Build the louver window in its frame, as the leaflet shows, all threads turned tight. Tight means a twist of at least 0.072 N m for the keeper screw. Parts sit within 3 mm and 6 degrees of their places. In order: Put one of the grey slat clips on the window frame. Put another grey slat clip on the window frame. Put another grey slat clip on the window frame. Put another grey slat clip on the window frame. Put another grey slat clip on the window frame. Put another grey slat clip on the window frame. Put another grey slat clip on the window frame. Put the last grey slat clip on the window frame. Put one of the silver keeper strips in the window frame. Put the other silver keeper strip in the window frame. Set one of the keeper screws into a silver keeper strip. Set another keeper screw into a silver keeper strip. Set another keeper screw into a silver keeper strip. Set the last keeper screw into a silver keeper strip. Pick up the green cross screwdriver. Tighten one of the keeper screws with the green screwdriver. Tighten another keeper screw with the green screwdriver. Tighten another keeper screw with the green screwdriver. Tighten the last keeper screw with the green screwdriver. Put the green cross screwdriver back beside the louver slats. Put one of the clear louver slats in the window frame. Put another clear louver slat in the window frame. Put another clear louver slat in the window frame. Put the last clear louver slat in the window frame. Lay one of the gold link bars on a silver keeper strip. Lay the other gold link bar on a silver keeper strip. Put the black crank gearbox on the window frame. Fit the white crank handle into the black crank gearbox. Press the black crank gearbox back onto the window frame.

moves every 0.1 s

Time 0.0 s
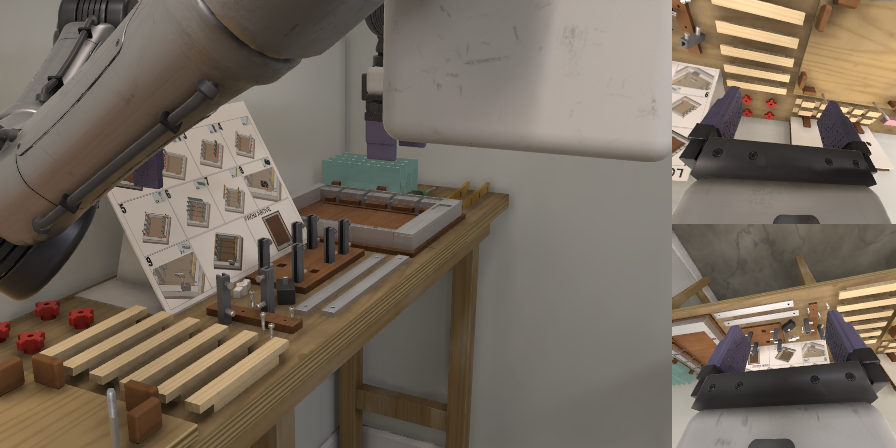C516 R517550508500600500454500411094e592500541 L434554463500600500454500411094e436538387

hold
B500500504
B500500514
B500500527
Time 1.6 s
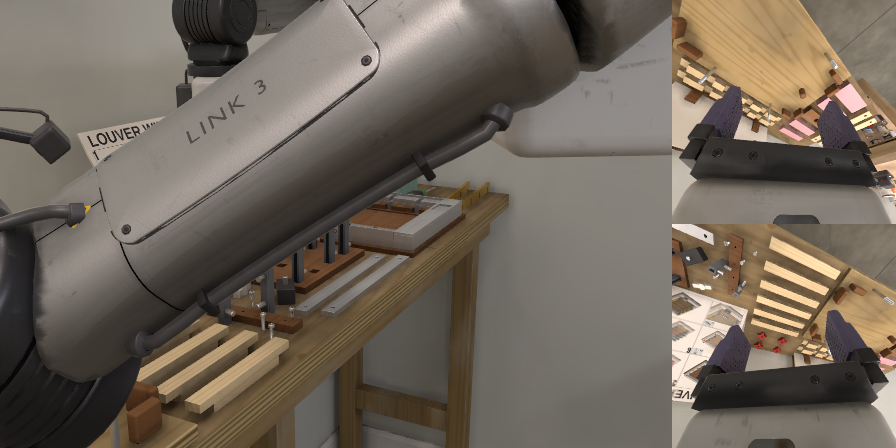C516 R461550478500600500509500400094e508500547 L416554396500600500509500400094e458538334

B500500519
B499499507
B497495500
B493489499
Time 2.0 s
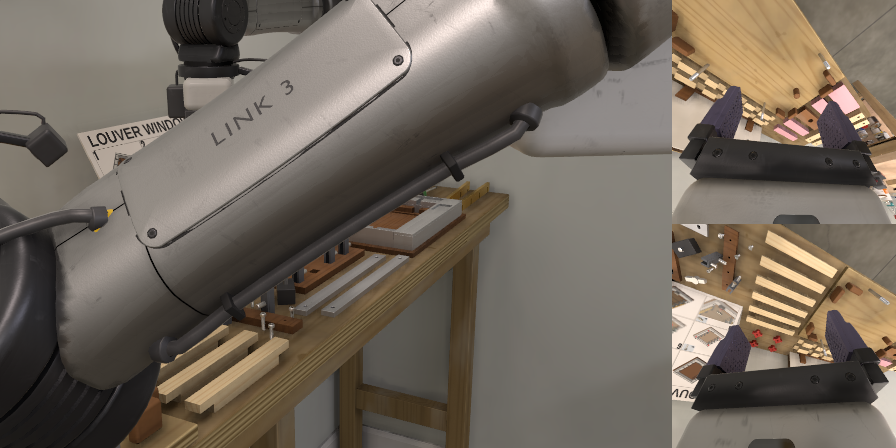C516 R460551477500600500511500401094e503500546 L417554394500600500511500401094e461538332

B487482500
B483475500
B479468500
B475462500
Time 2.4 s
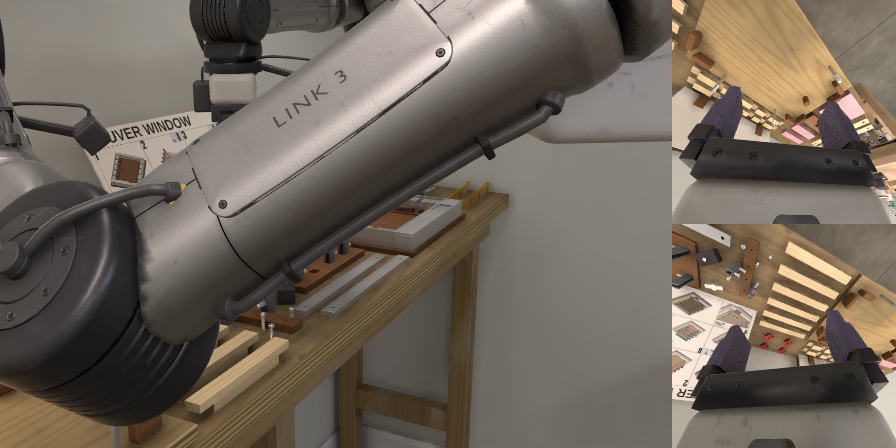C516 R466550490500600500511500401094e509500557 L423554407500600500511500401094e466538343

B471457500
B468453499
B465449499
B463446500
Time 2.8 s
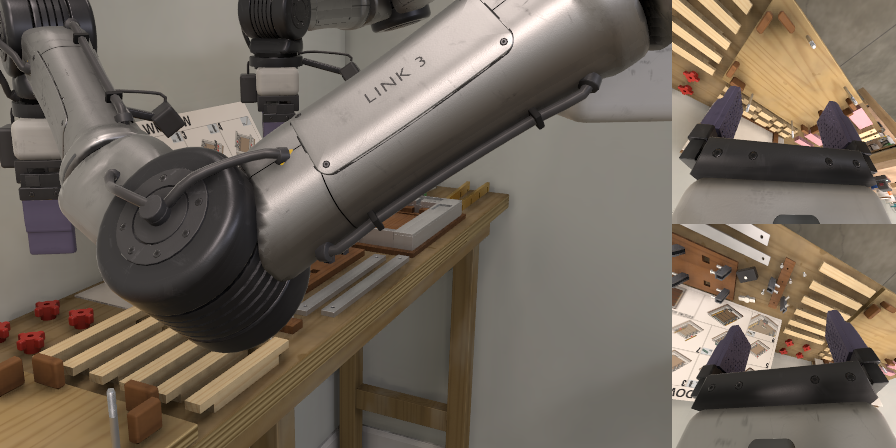C516 R478550512500600500511500401094e520500578 L435554429500600500511500401094e477538364

B462443500
B461441499
B460440499
B459440499
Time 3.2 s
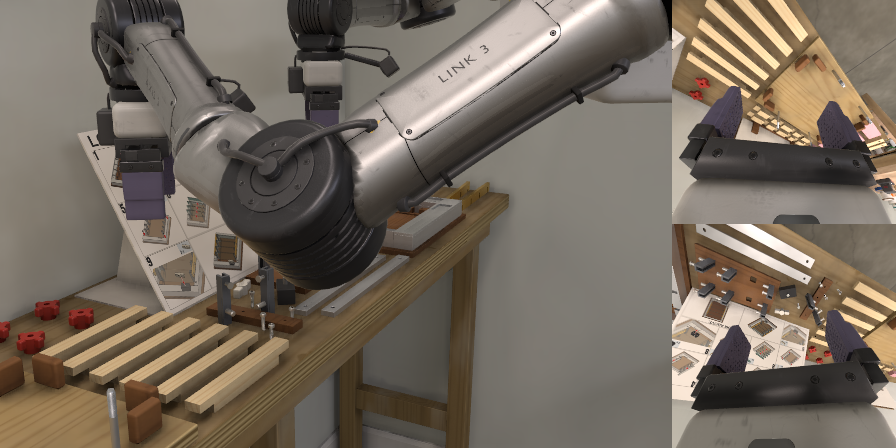C516 R493550539500600500511500401094e534500605 L449554456500600500511500401094e491538391

B460441500
B462442500
B463444499
B464447499
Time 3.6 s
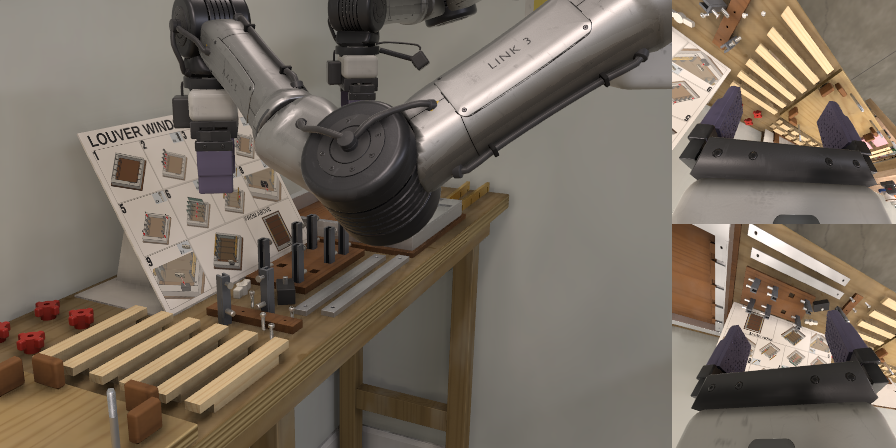C516 R506550566500600500510500401094e548500632 L462554483500600500511500401094e505538418

B467451499
B470455500
B473460500
B477466500
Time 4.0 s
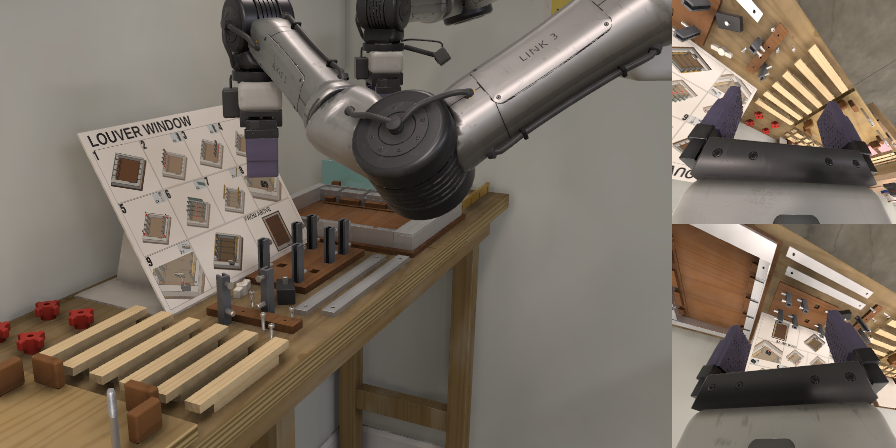C516 R517550586500600500510500401094e560500653 L473554503500600500511500401094e516538439

B482472499
B486478500
B489484500
B494491500
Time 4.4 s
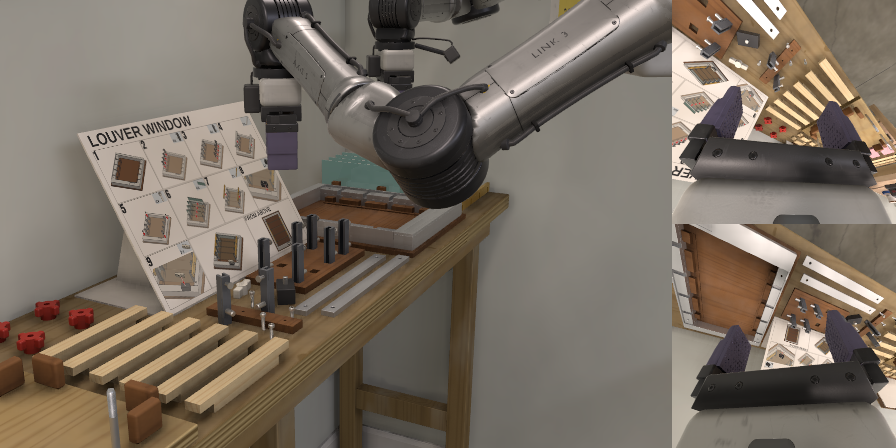C516 R522550595500600500510500401094e565500663 L478554512500600500510500401094e521538449

hold
hold
hold
hold
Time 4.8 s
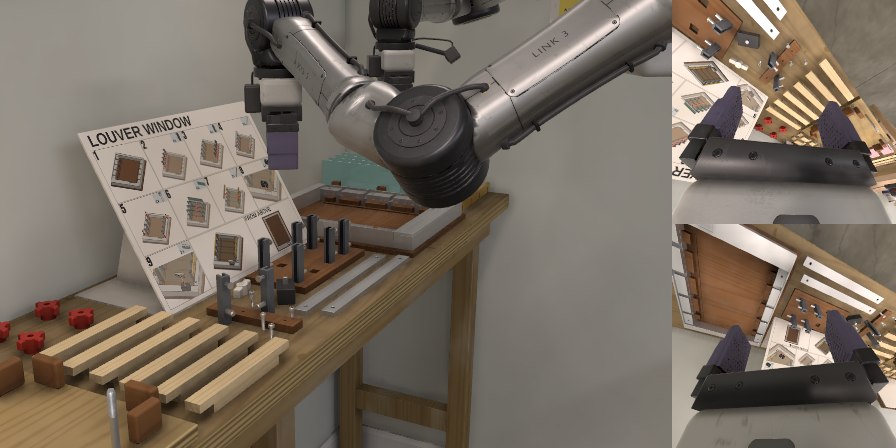C516 R522550595500600500510500401094e566500664 L478554512500600500511500401094e521538450

hold
hold
hold
L503500493500499500500e501500492
L506500485500497500500e501498480
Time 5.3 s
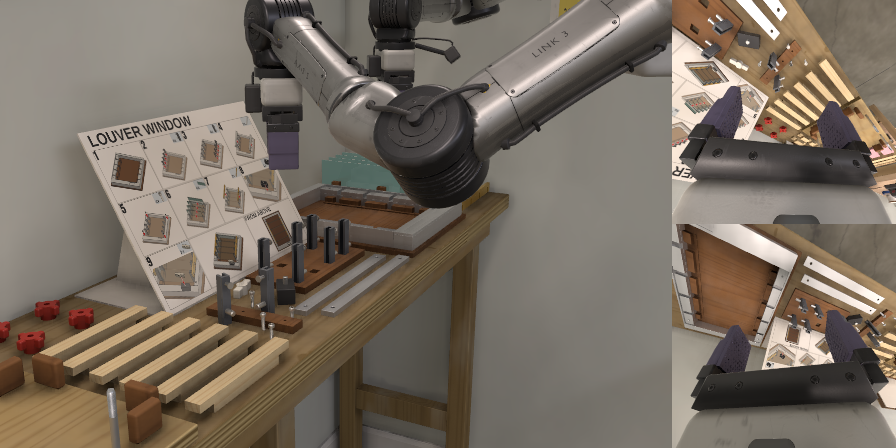C516 R522550595500600500510500401094e566500664 L478554512500600500511500401094e522538449

L511501474500496500500e502495466
L515501466500495500500e504492455
L519501458500493500500e507487445
R500501499500500500497 L522502454500492500500e509481440
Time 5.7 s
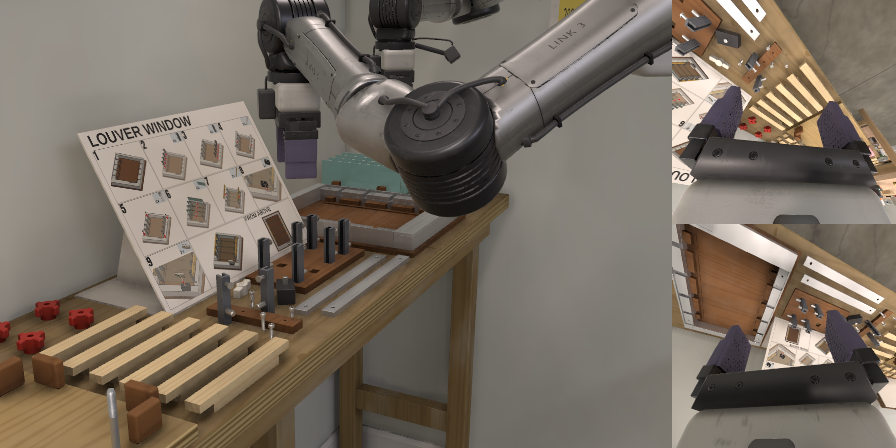C516 R522550595500600500510500401094e566500664 L483554500499600500517500401094e523534431

R497502494500498500500 L523501451500491499500e513475438
R492504488500495500491 L523501450500491499500e516471439
R486507480500492500500 L523501451500492499500e519469442
R481510472500490500493 L523501452500492499500
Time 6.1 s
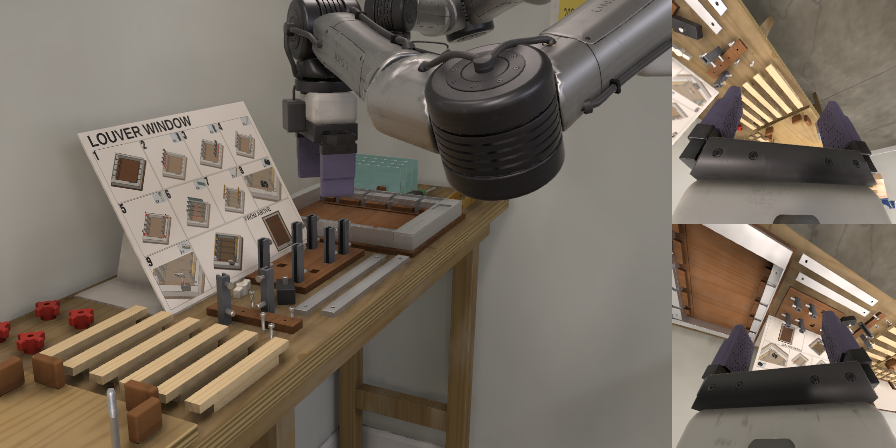C516 R519552590500600499517499401085e561512660 L494555477499600500531500405094e530523405

R477511466501488500500e464547468 L523501452500491499500
R475513464501487500493e460533468 L524503453500492499500
R474514462500486500500e458520469 L527504455500493500500
R474514462500486500493e460514470 L530505458500493500500
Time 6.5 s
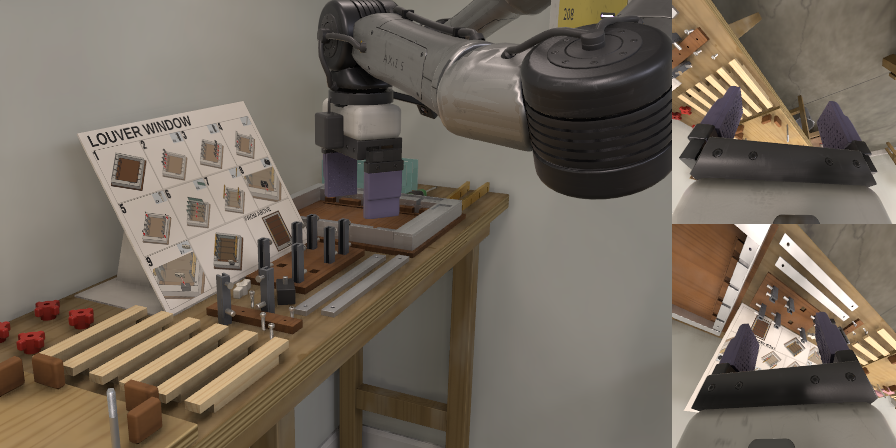C516 R508558575501600500535500406071e545527647 L505556458500600500542500409094e546519388

R474513464500486500500e464512469 L532506459500493500500
R474513465500487500493e466506470 L533509460500493500500
R474514464500487501500 L534509460500493499500
R474514463500486501493 L534509460500493499500
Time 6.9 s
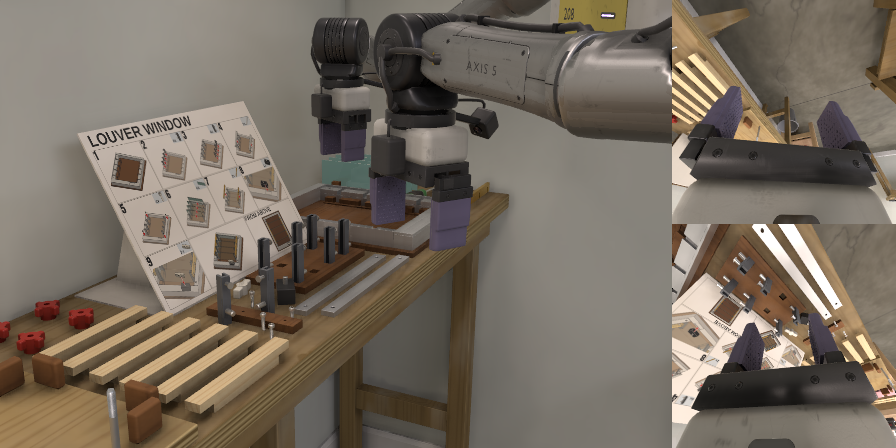C516 R497563560500600500553500415057e530531633 L519559440500600500551500414094e566513374

R475515462499486500500 L534510459500493500500
R475514463499487500494 L535510459500493500500
R475515465500488501500 L534510461500494500500
R476517465500488501495 L533509463500494500500
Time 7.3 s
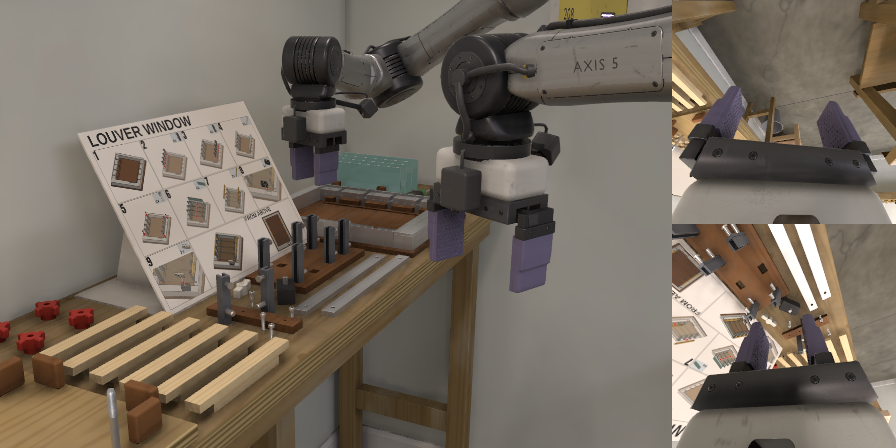C516 R486570544500600500569500428044e520535617 L534564423500600500559500419094e588500365

R477521466500489500500 L530509467500494500500
R479524467500490500500 L525507471500495500500
R481526468500492501500 L517505478500497500500
R483528470499493501496 L511503486500498499500
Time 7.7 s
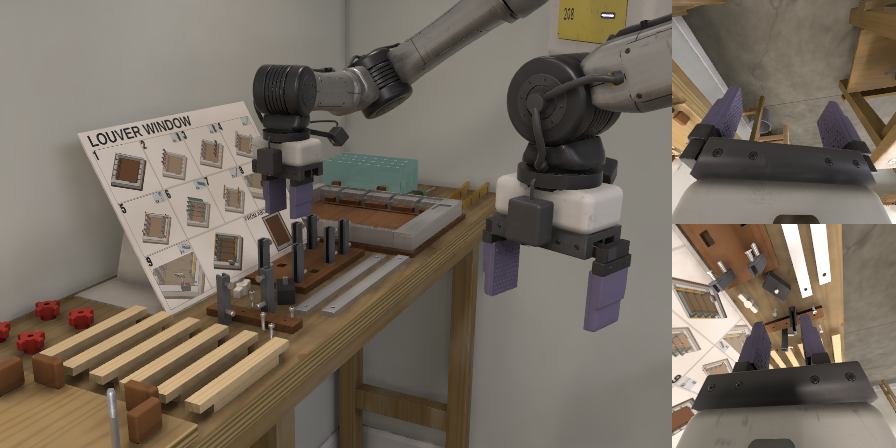C516 R477580529500600501579500439039e514538602 L544567411499600500565501424094e602487363

R484527473499494500500 L506502494
R486524477500495500500 L502501498500499500500
R489518482500497501500
R493513488499498501500
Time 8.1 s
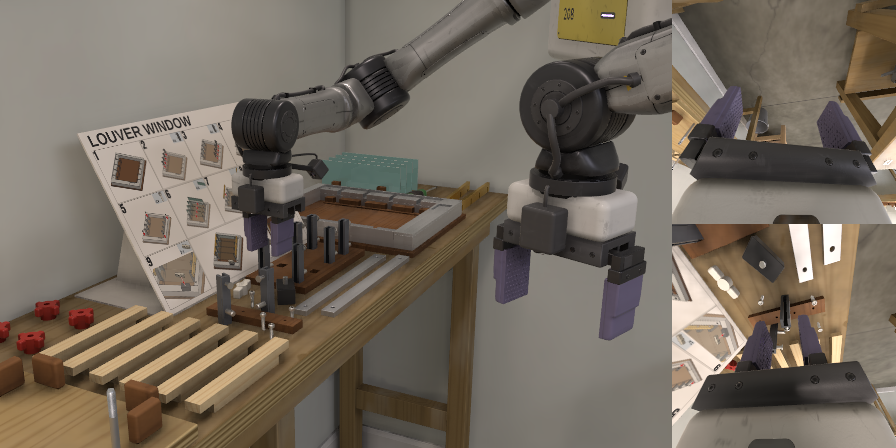C516 R471590519500600501583500445035e512540589 L546567409500600500566500425094e603485363

hold
R499502499500500500500
hold
hold
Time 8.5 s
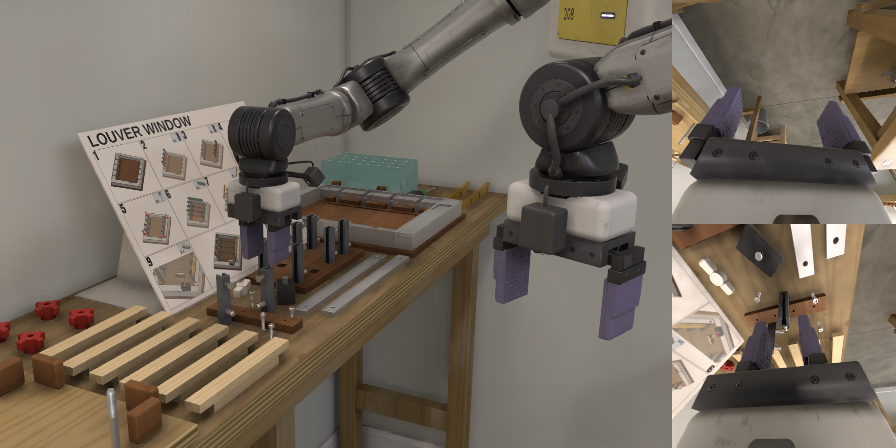C516 R471591518500600500584500446035e512540588 L546567409500600500566500425094e603485363

R500504501
R500509501
R500514501e501502500
R500516501
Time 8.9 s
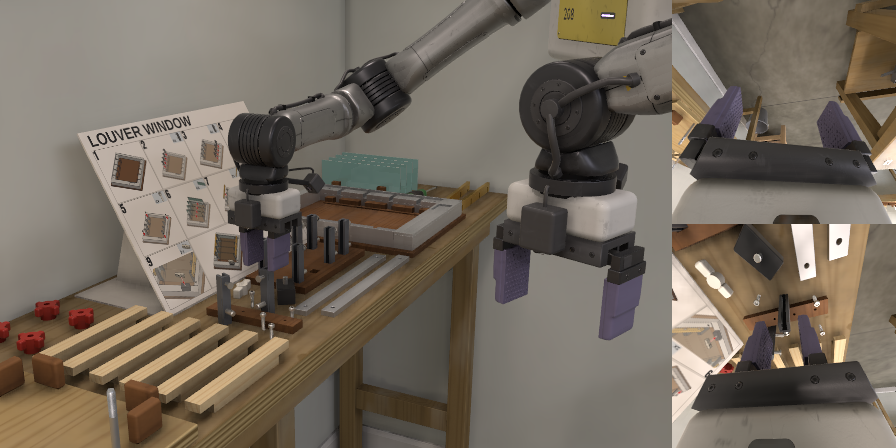C516 R471595518500600500584500446035e513541587 L546567409500600500566500425094e603485363

R499517501500501500500
R500516500
R500513500
R500508500
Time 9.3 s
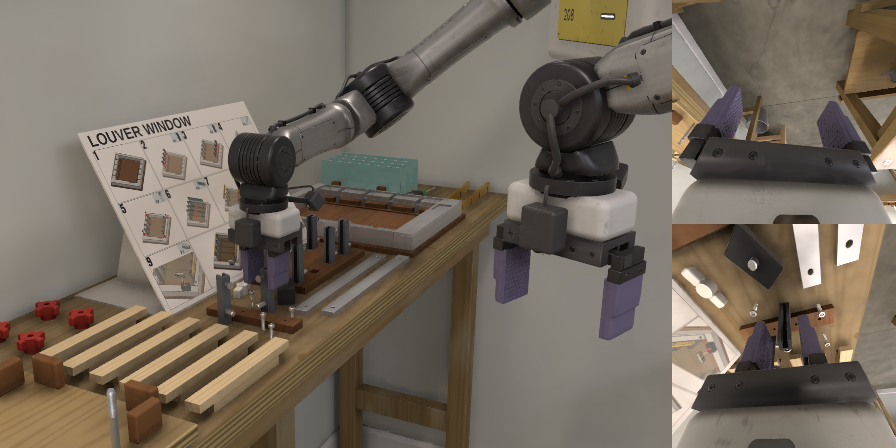C516 R470601518500600500584500445035e514543586 L546567409500600500566500425094e603485363

R500504500
hold
hold
R500500500500500500494
hold
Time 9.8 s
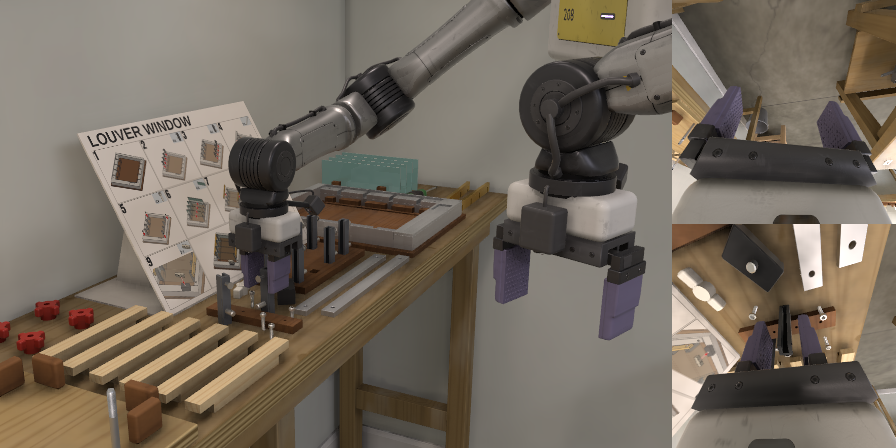C516 R470603518500600500583500445035e514543586 L546567409500600500566500425094e603485363

hold
hold
R500499500500500500494
hold
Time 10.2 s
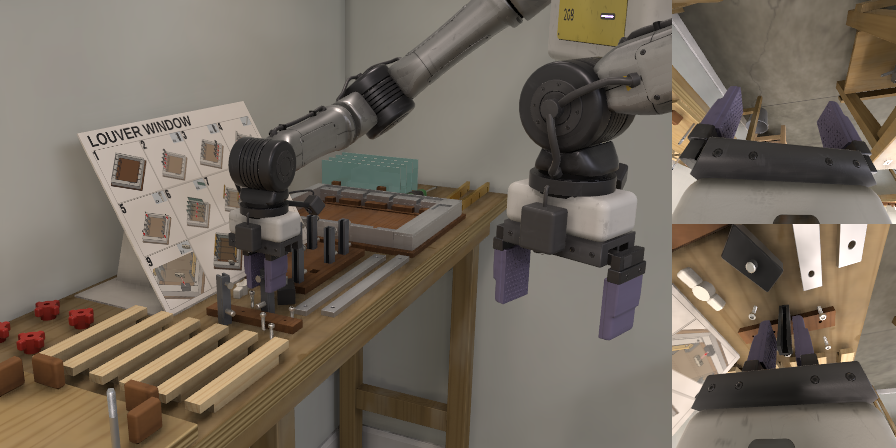C516 R470602518500600500584500445023e514543586 L546567409500600500566500425094e603485363

R500500500500500500494
hold
R500500500500500500494
hold
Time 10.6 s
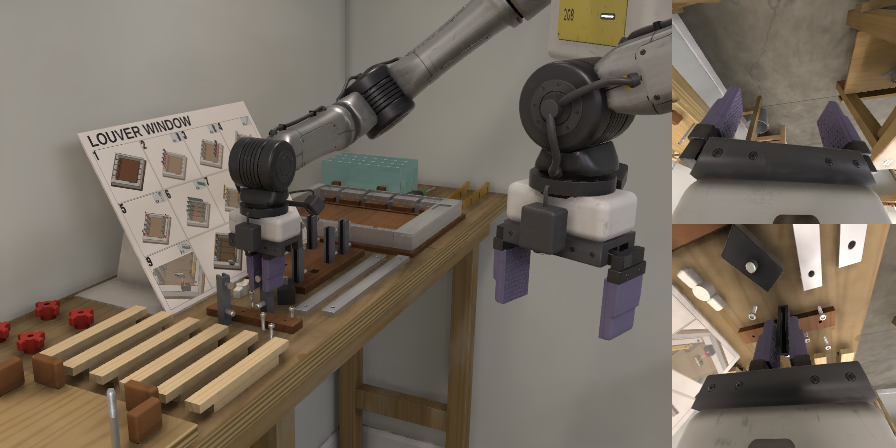C516 R470602518500600500584500445014e514543586 L546567409500600500566500425094e603485363

R500500500500500500495
hold
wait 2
R500493500
R500485501
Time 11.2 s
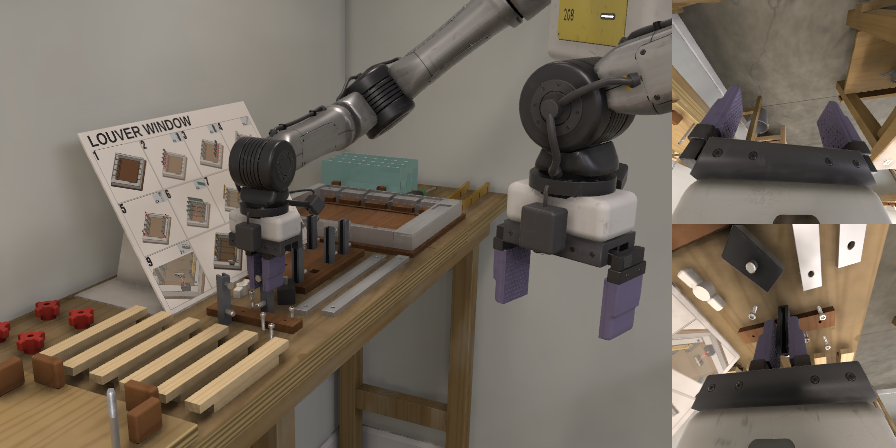C516 R471602518500600500584500445014e514543586 L546567409500600500566500425094e603485363

R499474501
R500465502
R502457504
R505456510
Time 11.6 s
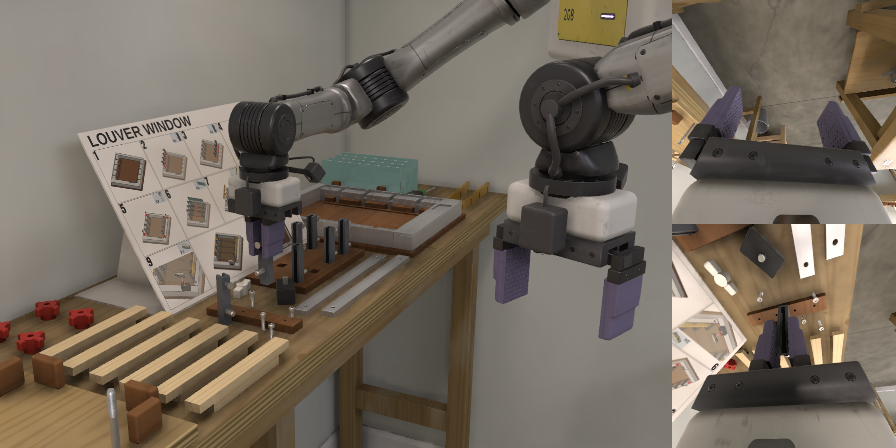C516 R471587519500600500583500445014e511539590 L546567409500600500566500425094e603485363

R512469524
R519485537500499500500
R524495545500498499500e516496548
R525499547500498499500
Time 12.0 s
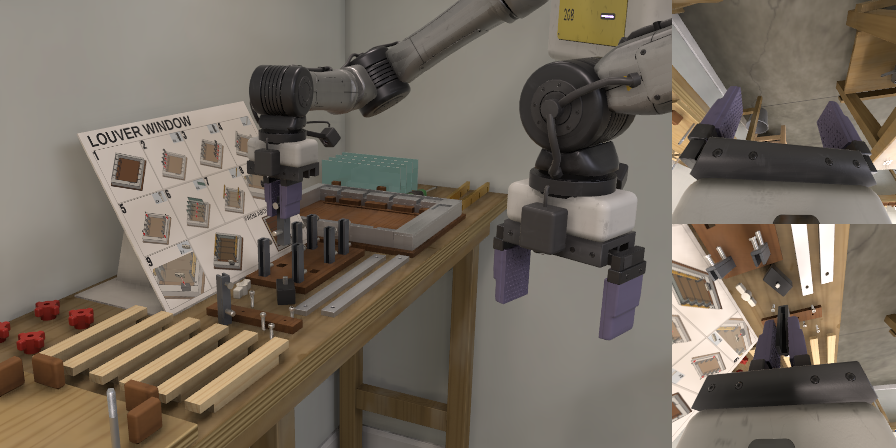C516 R478578533500600500584500446014e515536606 L546567409500600500566500425094e603485363

R524501546
R525502545500499500500
R524500545500498500500
R523498546
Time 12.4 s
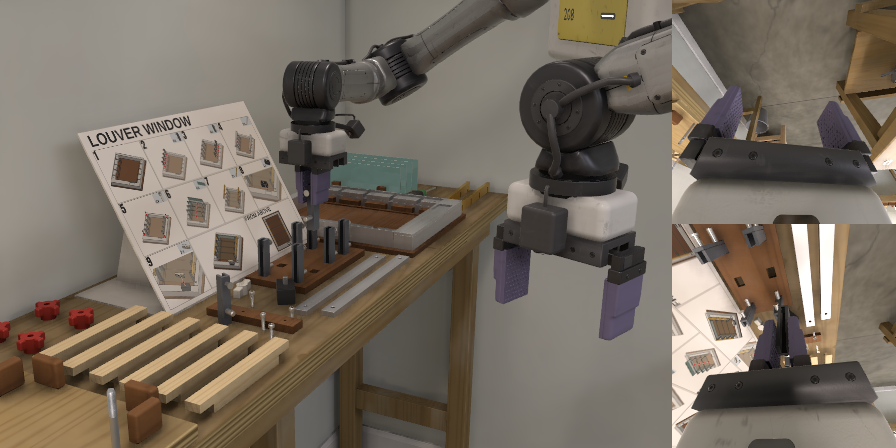C516 R488578552499600500585500448014e525534625 L546567409500600500566500425094e603485363

R523499546500498499500
R524501546
R524502546501499500500
R525501547501498500500
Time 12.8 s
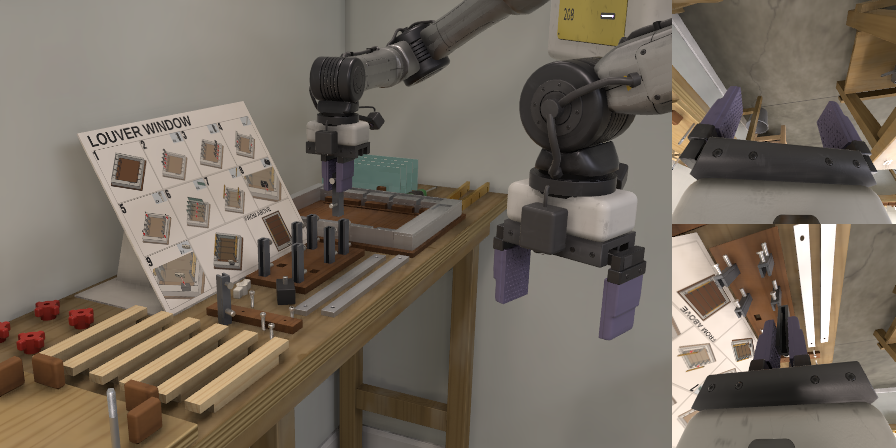C516 R498578572500600500586500450014e538526643 L546567409500600500566500425094e603485363

R525501548
R525501547
R523500543500499500500
R521500539500498500500
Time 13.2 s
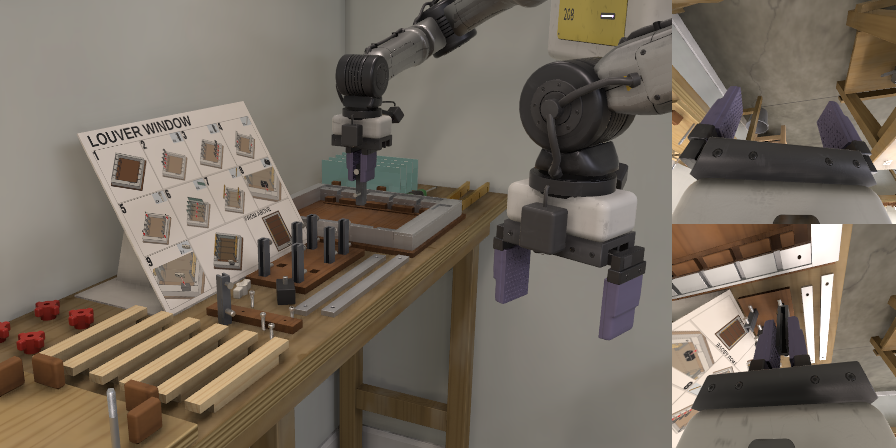C516 R509579592500600500588500452014e553512657 L546567409500600500566500425094e603485363

R518503535
R516508530500499499500
R511516519
R506521510
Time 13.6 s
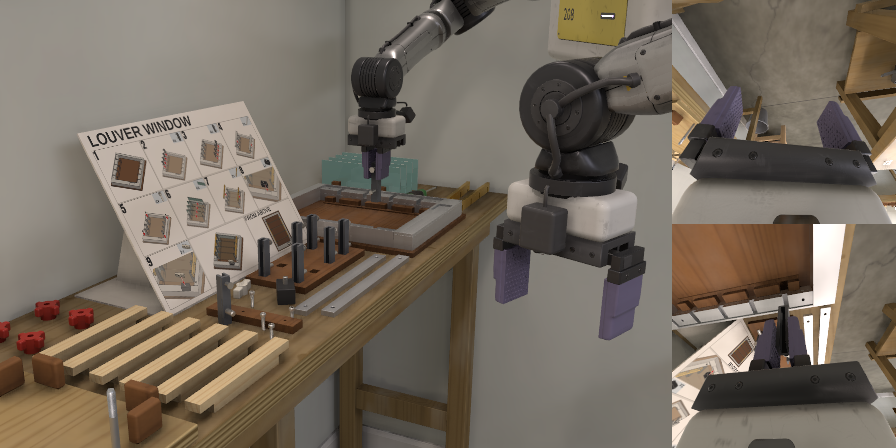C516 R515582604500600500588500453014e562503662 L546567409500600500566500425094e603485363

R502522503
R500518500
R500514500
R500509501
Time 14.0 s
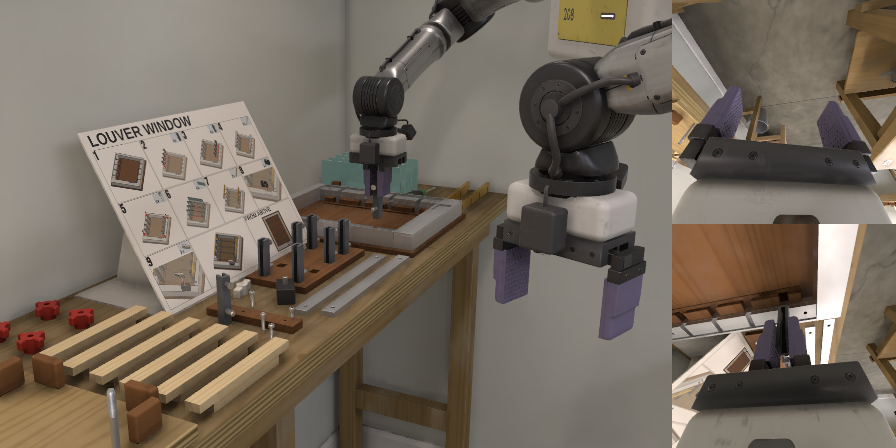C516 R516589605501600500588500453014e561507661 L546567409500600500566500425094e603485363

R500505501
hold
hold
hold
R500500499
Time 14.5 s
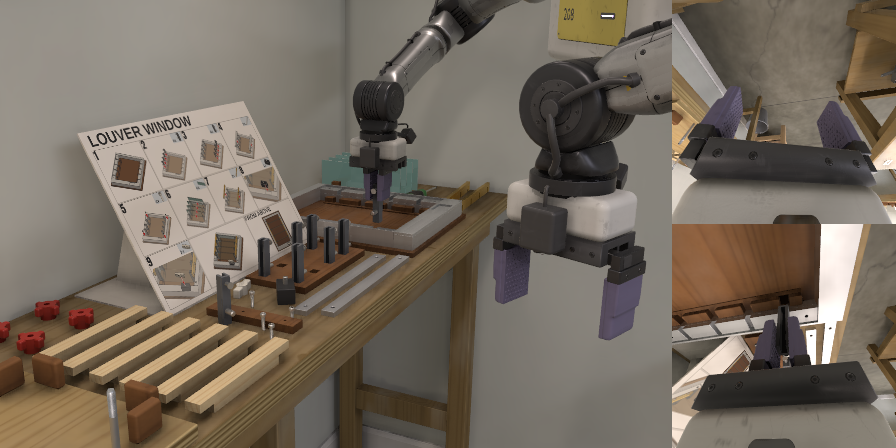C516 R516591605501600500588500453014e561507661 L546567409500600500566500425094e603485363

R499501498
R499503498
R500504499
R501505500
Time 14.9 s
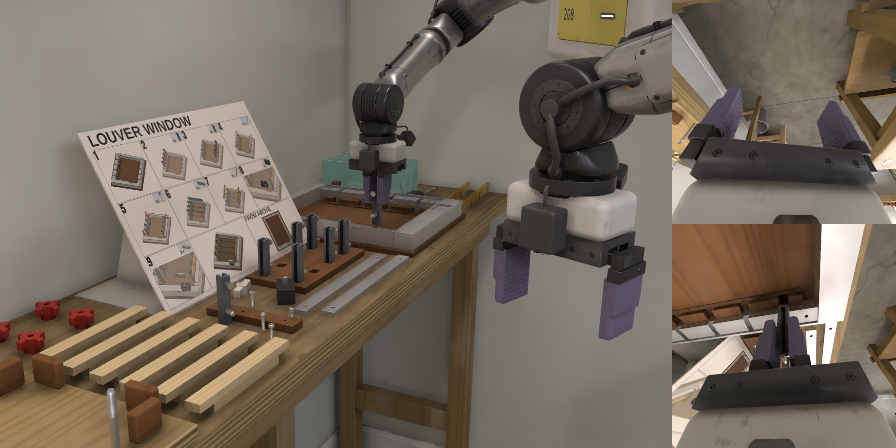C516 R516593604501600500588500453014e561509661 L546567409500600500566500425094e603485363

R500506501
R500506501
R500500500
hold
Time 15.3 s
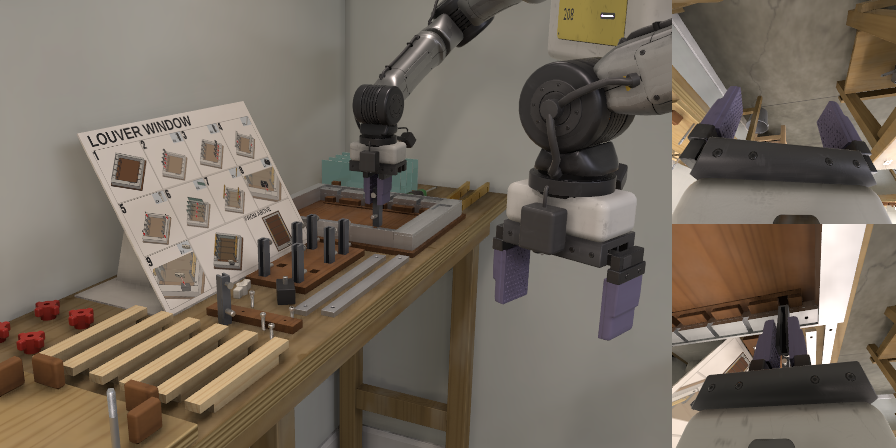C516 R516593605501600500588500453014e561509661 L546567409500600500566500425094e603485363

hold
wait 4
R500500501
hold
R500503501
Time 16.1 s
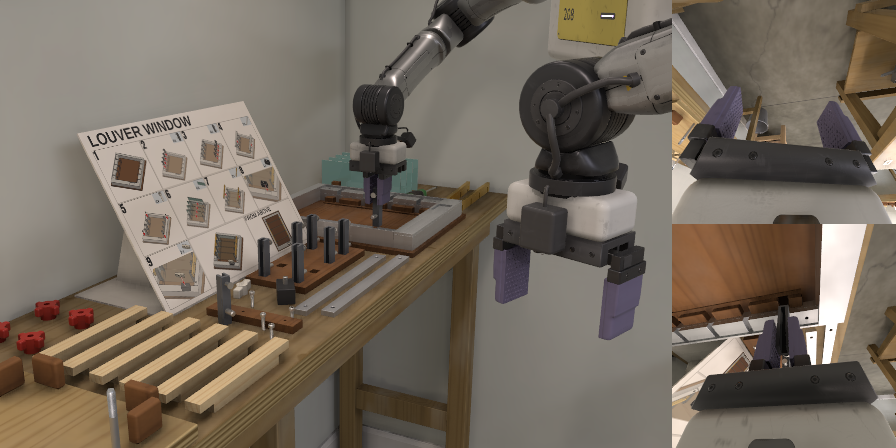C516 R516593605501600500588500453014e561509661 L546567409500600500566500425094e603485363

R500505500
R500506499
R499505499
R499505499
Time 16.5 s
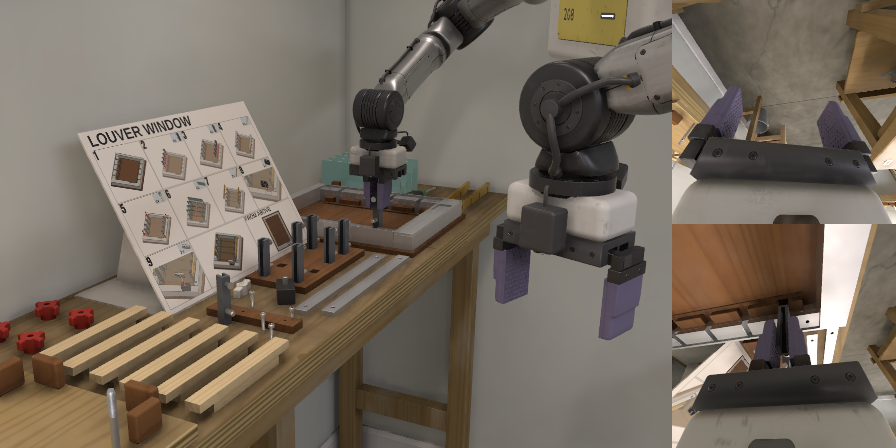C516 R516596605501600500588500453014e561510660 L546567409500600500566500425094e603485363

R499506499
R500506499
R500506499
R500506499
